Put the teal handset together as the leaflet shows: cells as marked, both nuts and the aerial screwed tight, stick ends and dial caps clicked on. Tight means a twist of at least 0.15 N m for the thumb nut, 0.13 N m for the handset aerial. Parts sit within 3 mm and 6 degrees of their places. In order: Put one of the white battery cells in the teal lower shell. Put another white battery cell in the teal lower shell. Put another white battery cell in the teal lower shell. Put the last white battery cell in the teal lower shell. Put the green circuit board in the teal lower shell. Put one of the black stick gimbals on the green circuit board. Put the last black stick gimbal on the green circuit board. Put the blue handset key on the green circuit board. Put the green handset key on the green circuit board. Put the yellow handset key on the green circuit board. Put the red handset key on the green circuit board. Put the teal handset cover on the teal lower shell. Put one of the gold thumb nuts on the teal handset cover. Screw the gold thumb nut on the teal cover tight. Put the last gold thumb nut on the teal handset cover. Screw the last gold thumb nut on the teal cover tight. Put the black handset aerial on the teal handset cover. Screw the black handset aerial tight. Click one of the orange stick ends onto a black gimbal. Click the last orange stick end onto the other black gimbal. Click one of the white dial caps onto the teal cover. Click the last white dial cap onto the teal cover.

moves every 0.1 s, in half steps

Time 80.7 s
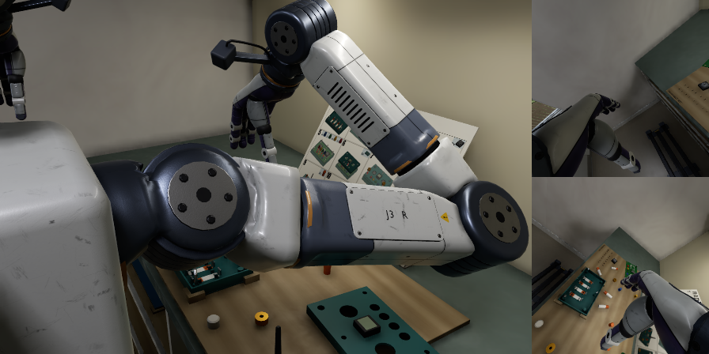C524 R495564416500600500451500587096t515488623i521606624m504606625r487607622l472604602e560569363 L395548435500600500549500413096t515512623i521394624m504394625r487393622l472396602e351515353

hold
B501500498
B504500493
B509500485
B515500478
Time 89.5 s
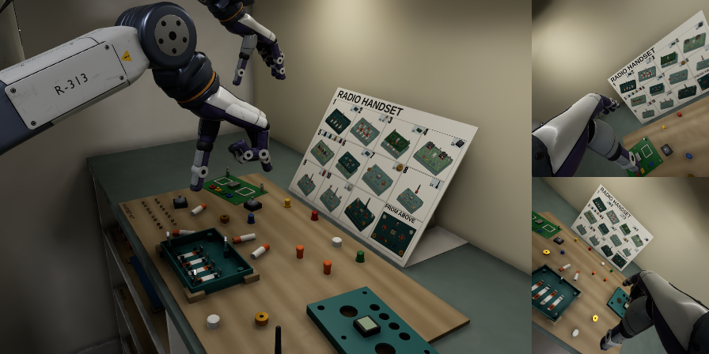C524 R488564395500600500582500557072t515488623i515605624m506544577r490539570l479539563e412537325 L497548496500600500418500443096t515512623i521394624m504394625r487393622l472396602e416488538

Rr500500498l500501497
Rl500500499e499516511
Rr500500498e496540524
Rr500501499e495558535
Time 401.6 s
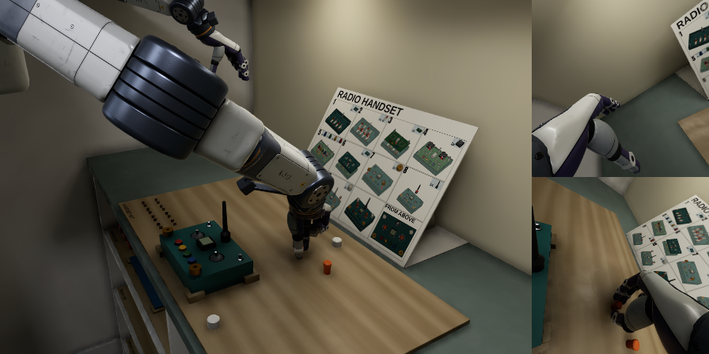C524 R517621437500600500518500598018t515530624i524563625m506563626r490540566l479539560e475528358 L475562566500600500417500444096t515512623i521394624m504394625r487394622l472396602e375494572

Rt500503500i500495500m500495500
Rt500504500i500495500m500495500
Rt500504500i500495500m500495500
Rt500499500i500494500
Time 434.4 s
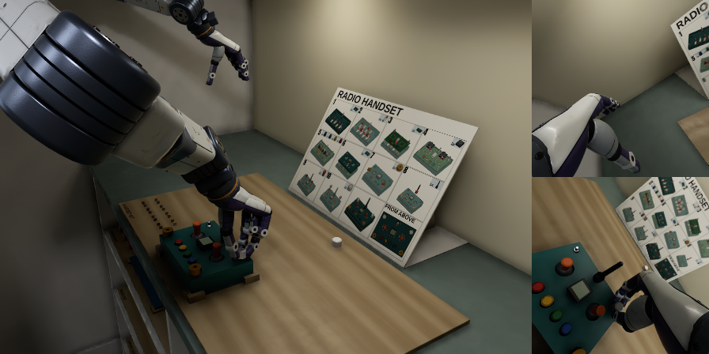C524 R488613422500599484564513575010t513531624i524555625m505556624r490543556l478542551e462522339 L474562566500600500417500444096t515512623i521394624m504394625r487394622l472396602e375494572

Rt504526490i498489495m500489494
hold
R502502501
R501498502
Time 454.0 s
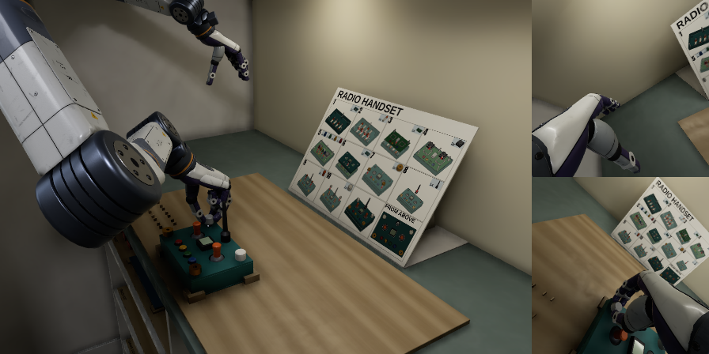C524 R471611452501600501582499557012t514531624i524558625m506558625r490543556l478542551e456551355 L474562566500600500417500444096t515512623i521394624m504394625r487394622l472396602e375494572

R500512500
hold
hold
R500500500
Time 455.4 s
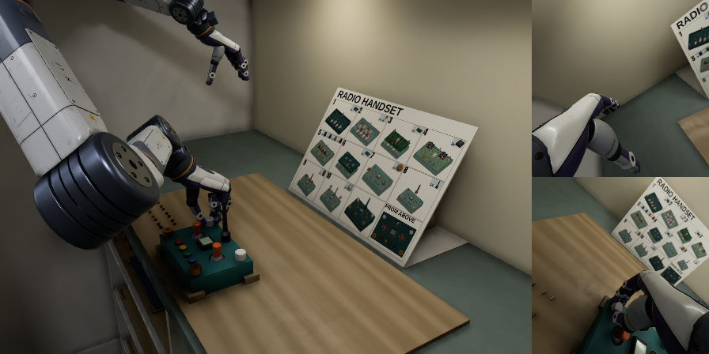C524 R471613452501600501582499557011t514531624i524556625m506558625r490543556l478542551e456552355 L474562566500600500417500444096t515512623i521394624m504394625r487394622l472396602e375494572

R500518500
R500520500
R500524500
R502500499
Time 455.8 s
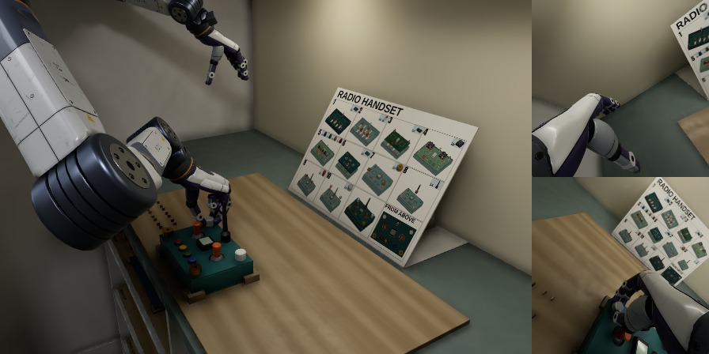C524 R471613452501600502582498557010t514532623i524556624m506557624r490543556l478542551e455552355 L474562565500600500417501444096t515512623i521394624m504394625r487394622l472396602e375494572

R502500499
hold
hold
hold
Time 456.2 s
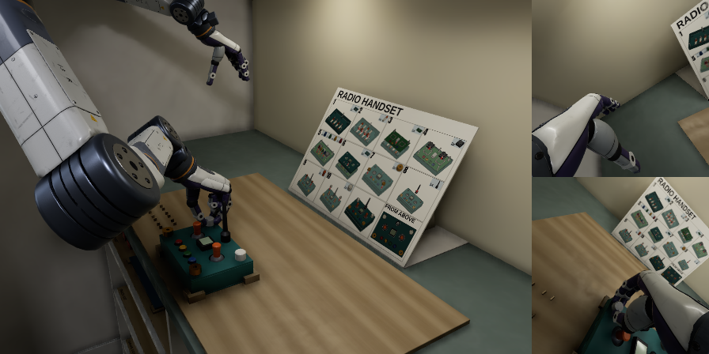C524 R471613452500600501582499557010t514531623i524556624m506557625r490543556l478542551e456552355 L474562566500600500417500444096t515512623i521394624m504394625r487394622l472396602e375495572

hold
R500500500
R500496500
hold
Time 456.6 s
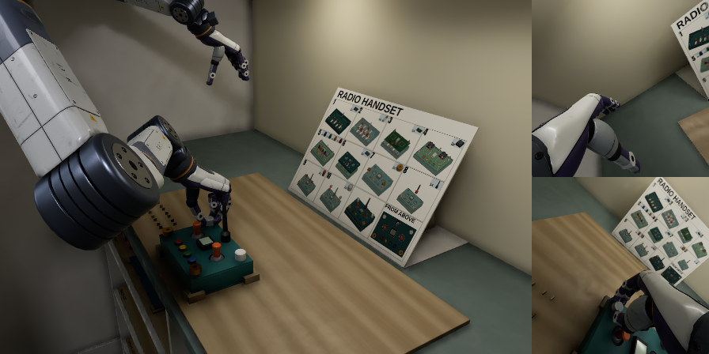C524 R471613452500600501582499557011t514531623i524556624m506557625r490543556l478542551e456552355 L475562566500600500417500444096t515512623i521394624m504394625r487394622l472396602e375494572

hold
hold
R500498500
R500496500
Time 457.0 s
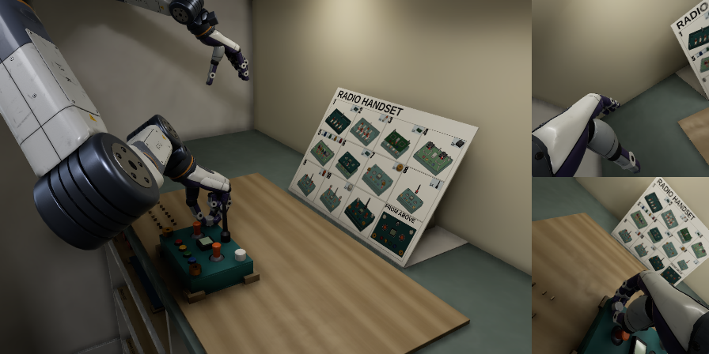C524 R471613452501600501582499557011t514531623i524556624m506557625r490543556l478542551e456552355 L474562566500600500417500444096t515512623i521394624m504394625r487394622l472396602e375494572

hold
hold
hold
R500498500
hold
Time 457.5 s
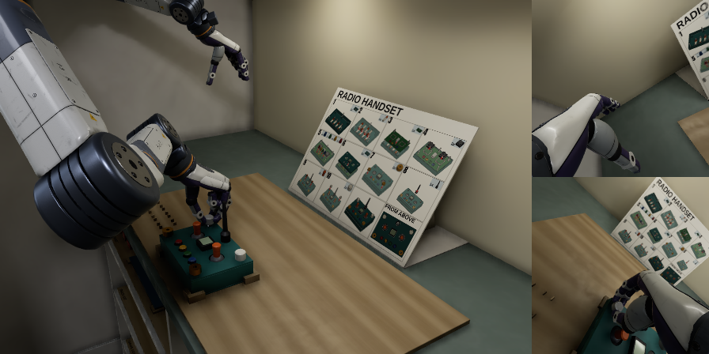C524 R471612452501600501582499557011t514531623i524556624m506557625r490543556l478542551e456552355 L474562566500600500417500444096t515512623i521394624m504394625r487394622l472396602e375494572

hold
hold
R500498500
R500496500
hold
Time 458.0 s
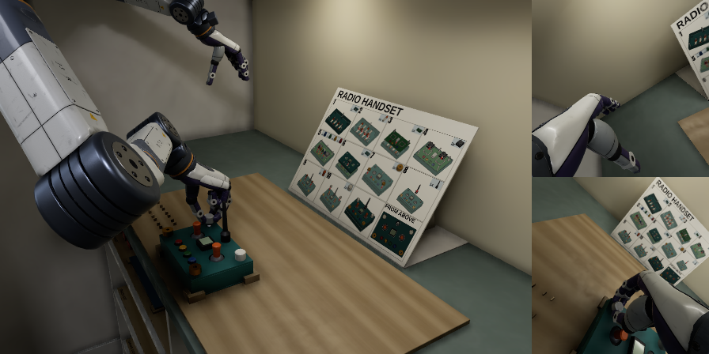C524 R471611452501600501582499557011t514531623i524556624m506557625r490543556l478542551e456552355 L474562566500600500417500444096t515512623i521394624m504394625r487394622l472396602e375494572

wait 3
R500502500
R500506500
R500508500
R498506501
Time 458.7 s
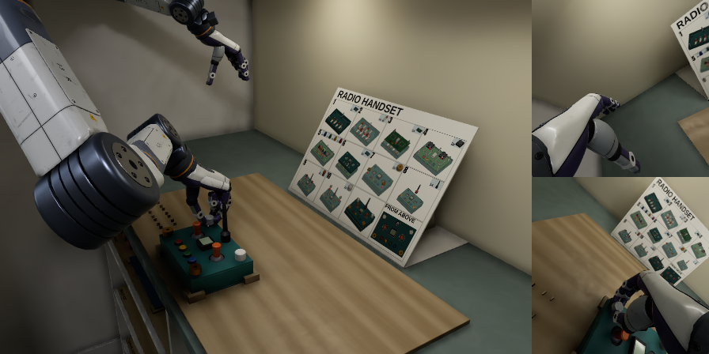C524 R471612452501600501582499557011t514531623i524556624m506557625r490543556l478542551e456552355 L474562566500600500417500444096t515512623i521394624m504394625r487394622l472396602e375494572

R498504501
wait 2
R500500500
hold
Rt501510498i499496499m500495498
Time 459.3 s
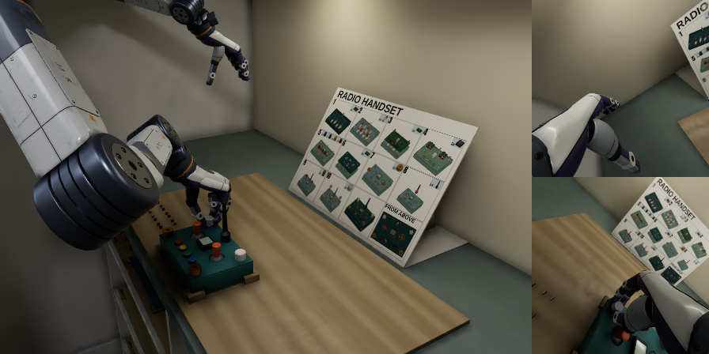C524 R471613452500600501582499557011t514531623i524556624m506558625r490543556l478542551e455552355 L475562566500600500417500444096t515512623i521394624m504394625r487394622l472396602e375494572

R500498500t499500500i500499500m500499500
Rt500498500i500502500m500502500
Rt500496500i500504500m500504500
R500500500i500504500m500504500
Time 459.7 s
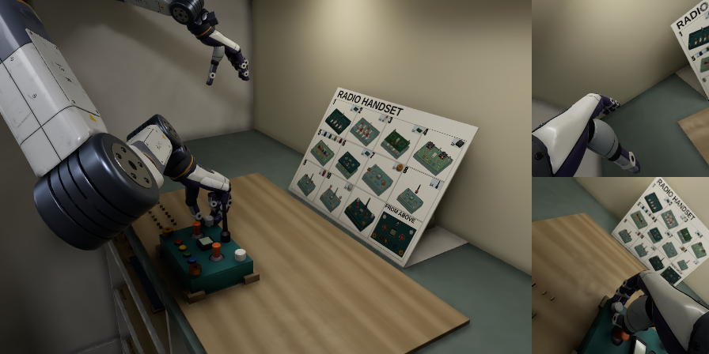C524 R471612452500600501582499557018t513528624i524559625m506561625r490543556l478542551e455552355 L474562566500600500417500444096t515512623i521394624m504394625r487394622l472396602e375494572

Ri500503500m500503500
R500496500t501501500i500505500m500504500r500500503l500500502
R500488500498500501500t501501500m500504500r500498506l500499503
R500480500i500504500r501496505l501498506
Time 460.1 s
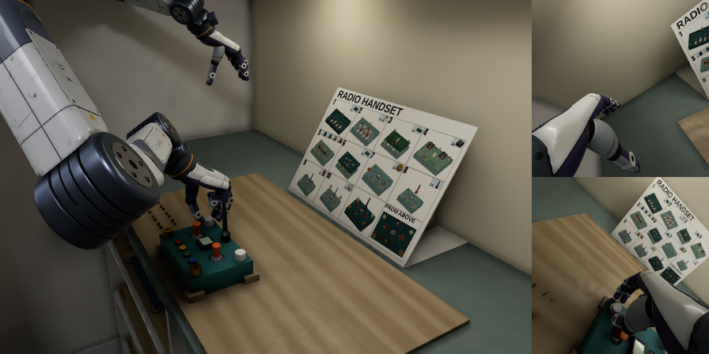C524 R471611452500600500582499557023t514528624i524564625m506566625r490542560l478541554e456552355 L474562566500600500417500444096t515512623i521394624m504394625r487394622l472396602e375494572

R498480499i500502501r500498505l501498505
R498484499t501500501r500501503l500500503
R499486498r500501503l500500502
Rr500500502
